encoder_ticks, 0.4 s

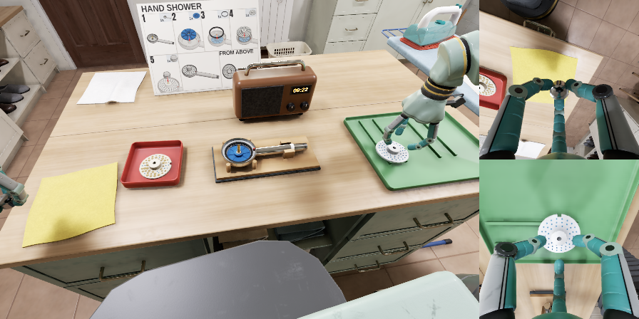R joints 106 76 -115 81 -114 97 10, 431 -578 67, 0 0 -100, -81 58 0, 48, tips 0 -32 146, 28 16 146, -27 16 147. L joints 89 64 -78 112 -130 124 136, 435 351 141, 0 0 -100, -67 74 0, 24, tips 0 20 147, 17 -10 146, -17 -10 146. Torso joints 362. Base. Head -15 50. Camera 99 -21 532, 62 -17 -77, -26 -97 0
3257,2917,735,2974,747,3154,2161,48,0,-32,146,28,16,146,-27,16,147,3059,2782,1156,3319,570,3462,3597,24,0,20,147,17,-10,146,-17,-10,146,362,0,0,2048,1877,2616

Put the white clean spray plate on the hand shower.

3229,2915,737,2969,761,3121,2173,41,0,-28,146,24,15,146,-23,13,146,3059,2782,1156,3319,570,3462,3597,9,0,11,142,7,-2,141,-6,-3,141,362,0,0,2048,1878,2616
